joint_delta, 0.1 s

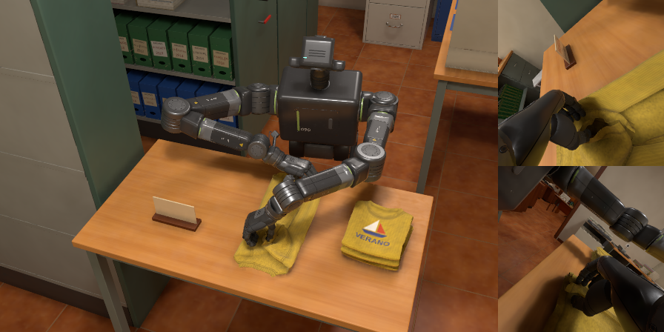R joints 120 50 -113 140 74 -17 15, 333 -2 25, 4 37 -93, 10 92 37, 26, tips 15 26 124, 21 67 125, 4 67 126, -13 67 122, -28 69 109. L joints 107 -3 -85 46 111 -72 -46, 607 -109 29, 0 10 -100, 3 99 10, 25, tips 15 -26 125, 21 -67 125, 4 -67 126, -13 -67 122, -28 -69 109. Torso joints 131. Base. Camera 1717 157 1260, -75 -20 -64, -22 98 -5

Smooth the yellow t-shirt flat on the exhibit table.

R504501501502504499500501t500499500i500500500m500500500r500499500l500500500 L501499501498500498500499t500500500i500500500m500499500r500499500l500500500
